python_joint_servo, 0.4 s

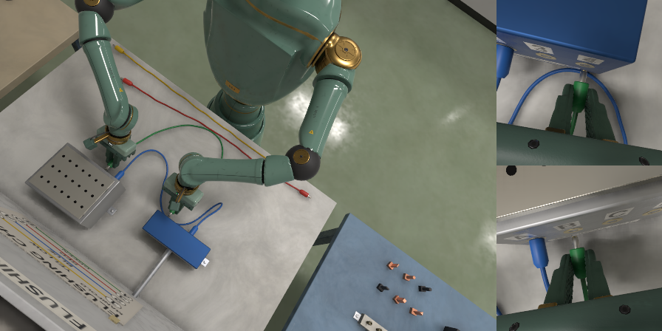R joints 88 26 -108 83 -137 66 -128, 595 -144 921, 42 1 -91, 0 -100 -1, 15. L joints 89 20 -110 80 -138 69 -125, 594 105 921, 43 1 -90, 1 -100 -1, 15. Torso joints 382. Base. Camera 722 237 1921, -37 -3 -93, -56 80 20
right.servo_j([1.543, 0.461, -1.891, 1.442, -2.384, 1.158, -2.237])
right.gripper.move(0.015)
left.servo_j([1.555, 0.347, -1.916, 1.398, -2.404, 1.198, -2.176])
left.gripper.move(0.015)
torso.move(0.382)
base.move(0.000, 0.000, 0.000)

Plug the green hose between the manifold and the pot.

right.servo_j([1.539, 0.439, -1.883, 1.387, -2.356, 1.146, -2.272])
right.gripper.move(0.000)
left.servo_j([1.548, 0.330, -1.909, 1.345, -2.380, 1.183, -2.209])
left.gripper.move(0.000)
